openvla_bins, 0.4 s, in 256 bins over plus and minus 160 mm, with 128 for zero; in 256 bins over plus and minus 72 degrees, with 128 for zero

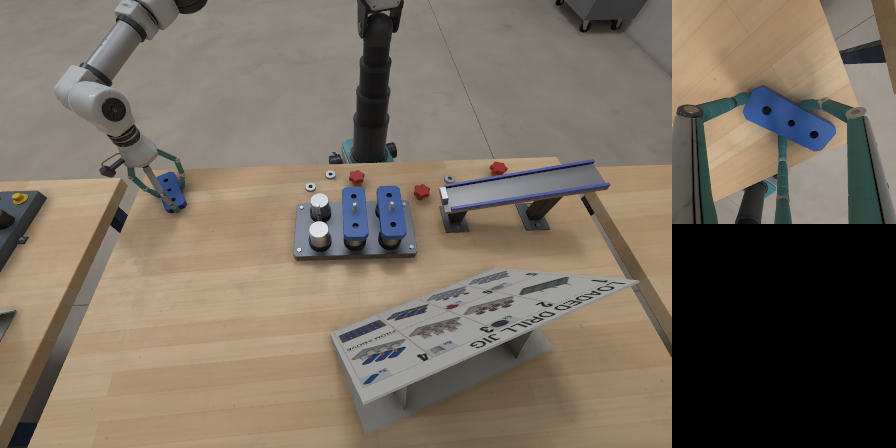R -469 -86 866, 3 54 84, -49 -73 48, 75, tips 0 -63 200, 31 15 199, -31 15 199. Base. Camera 679, -3 -54 -84

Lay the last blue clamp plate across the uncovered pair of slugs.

128 112 102 127 127 127 88 128 128 128 128 131 128 128 131 128 128 128 128
